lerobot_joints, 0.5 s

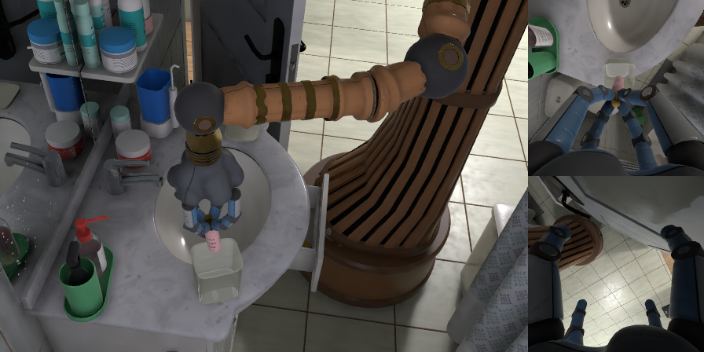R joints -93 -55 80 147 62 -103 134, 409 -257 1204, 9 14 -99, 23 -97 -12, 195, tips 0 -110 179, 109 0 179, 0 109 179, -109 0 179. L joints -87 -57 103 76 55 -95 49, 471 797 1072, -3 -2 -100, -34 -94 3, 13, tips 0 17 178, 16 0 178, 0 -15 178, -15 0 178. Torso joints 622. Camera 327 1469 1942, 5 -68 -73, -99 -13 6
{"right_j1.pos": -92.7, "right_j2.pos": -55.3, "right_j3.pos": 79.5, "right_j4.pos": 146.7, "right_j5.pos": 61.6, "right_j6.pos": -103.5, "right_j7.pos": 133.9, "right_grip.pos": 100, "right_thumb_x.pos": 0.0, "right_thumb_y.pos": -109.6, "right_thumb_z.pos": 178.9, "right_index_x.pos": 109.4, "right_index_y.pos": -0.1, "right_index_z.pos": 179.0, "right_middle_x.pos": 0.0, "right_middle_y.pos": 109.4, "right_middle_z.pos": 179.0, "right_ring_x.pos": -109.4, "right_ring_y.pos": -0.1, "right_ring_z.pos": 179.0, "left_j1.pos": -87.3, "left_j2.pos": -56.5, "left_j3.pos": 102.7, "left_j4.pos": 76.5, "left_j5.pos": 54.8, "left_j6.pos": -94.5, "left_j7.pos": 48.8, "left_grip.pos": 7, "left_thumb_x.pos": 0.0, "left_thumb_y.pos": 16.9, "left_thumb_z.pos": 178.2, "left_index_x.pos": 16.2, "left_index_y.pos": 0.2, "left_index_z.pos": 178.1, "left_middle_x.pos": 0.5, "left_middle_y.pos": -15.5, "left_middle_z.pos": 178.0, "left_ring_x.pos": -15.2, "left_ring_y.pos": 0.2, "left_ring_z.pos": 178.3, "t1.pos": 622.5}

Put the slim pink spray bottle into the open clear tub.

{"right_j1.pos": -92.8, "right_j2.pos": -55.3, "right_j3.pos": 79.5, "right_j4.pos": 146.6, "right_j5.pos": 61.6, "right_j6.pos": -103.5, "right_j7.pos": 133.9, "right_grip.pos": 100, "right_thumb_x.pos": 0.0, "right_thumb_y.pos": -109.6, "right_thumb_z.pos": 178.9, "right_index_x.pos": 109.3, "right_index_y.pos": -0.1, "right_index_z.pos": 179.0, "right_middle_x.pos": 0.0, "right_middle_y.pos": 109.3, "right_middle_z.pos": 179.0, "right_ring_x.pos": -109.3, "right_ring_y.pos": -0.1, "right_ring_z.pos": 179.0, "left_j1.pos": -95.1, "left_j2.pos": -56.8, "left_j3.pos": 101.2, "left_j4.pos": 61.3, "left_j5.pos": 56.1, "left_j6.pos": -93.4, "left_j7.pos": 44.9, "left_grip.pos": 0, "left_thumb_x.pos": 0.0, "left_thumb_y.pos": 12.3, "left_thumb_z.pos": 175.7, "left_index_x.pos": 9.7, "left_index_y.pos": 2.2, "left_index_z.pos": 175.1, "left_middle_x.pos": 1.2, "left_middle_y.pos": -14.6, "left_middle_z.pos": 177.6, "left_ring_x.pos": -11.2, "left_ring_y.pos": 2.2, "left_ring_z.pos": 176.3, "t1.pos": 622.4}
